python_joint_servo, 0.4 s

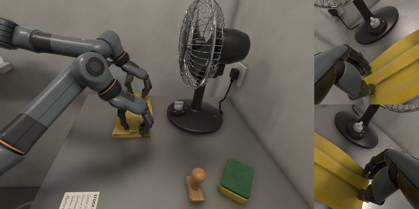R joints -2 13 -6 120 -17 -92 50, 487 -345 34, 1 0 -100, 70 -72 1, 35, tips 17 21 124, 26 72 124, 6 72 125, -15 72 121. L joints 64 -1 -59 56 42 -54 21, 632 -205 35, 1 0 -100, -70 71 -1, 31, tips 17 -23 123, 26 -71 125, 6 -70 124, -15 -70 121. Torso joints 728. Camera 192 -670 403, 65 53 -55, 66 -75 6
right.servo_j([-0.043, 0.226, -0.101, 2.092, -0.294, -1.610, 0.872])
right.gripper.move(0.035)
right.move_thumb(0.017, 0.021, 0.124)
right.move_index(0.026, 0.072, 0.124)
right.move_middle(0.006, 0.072, 0.125)
right.move_ring(-0.015, 0.072, 0.121)
left.servo_j([1.109, -0.011, -1.029, 0.982, 0.725, -0.936, 0.365])
left.gripper.move(0.031)
left.move_thumb(0.017, -0.023, 0.123)
left.move_index(0.026, -0.071, 0.125)
left.move_middle(0.006, -0.070, 0.124)
left.move_ring(-0.015, -0.070, 0.121)
torso.move(0.728)

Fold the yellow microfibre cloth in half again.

right.servo_j([-0.056, 0.242, -0.116, 2.083, -0.331, -1.553, 0.888])
right.move_middle(0.006, 0.073, 0.124)
left.servo_j([1.085, -0.007, -1.034, 0.993, 0.675, -0.871, 0.388])
left.gripper.move(0.030)
left.move_middle(0.006, -0.071, 0.124)
left.move_ring(-0.015, -0.071, 0.121)
